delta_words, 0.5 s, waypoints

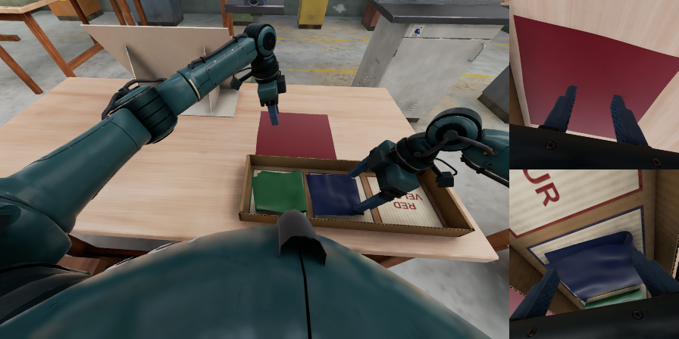R 252 403 253, -35 94 3, -19 -4 -98, 94. L 63 366 498, 25 97 -2, 9 0 100, 44. Base. Head 10 52. Camera 441, 0 79 62, 100 0 0

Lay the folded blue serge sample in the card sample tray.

R left 22 down 9 away 5 tipaway 1 ccw 6 tipright 6 L near 1 B500500500 E499500
